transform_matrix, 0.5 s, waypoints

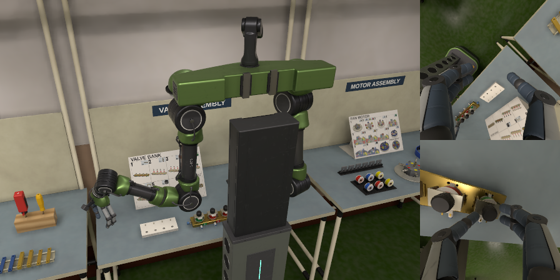R 324 -108 899, 8 -16 -98, 39 -90 18, 35, tips 0 -28 145, 12 24 147, -12 24 146. L 122 581 1137, 0 0 -100, 82 57 0, 60, tips 0 39 145, 12 -38 146, -12 -38 147. Base. Camera -1059 483 2111, 84 -26 -48, -30 -95 0
right matrix: 0.919 0.387 0.077 0.324 0.394 -0.904 -0.164 -0.108 0.006 0.181 -0.983 0.899; gripper: 0.035; thumb: 0.000 -0.028 0.145; index: 0.012 0.024 0.147; middle: -0.012 0.024 0.146
left matrix: -0.570 0.821 -0.003 0.122 0.821 0.570 0.002 0.581 0.003 -0.001 -1.000 1.137; gripper: 0.060; thumb: 0.000 0.039 0.145; index: 0.012 -0.038 0.146; middle: -0.012 -0.038 0.147
base: 0.000 0.000 0.000

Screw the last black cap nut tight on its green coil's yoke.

right matrix: -0.130 0.977 0.170 0.324 0.992 0.128 0.022 -0.109 0.000 0.172 -0.985 0.899; thumb: 0.000 -0.027 0.145; index: 0.012 0.026 0.147; middle: -0.012 0.025 0.146
left matrix: -0.570 0.821 -0.003 0.122 0.821 0.570 0.002 0.582 0.003 -0.001 -1.000 1.137; index: 0.012 -0.037 0.146
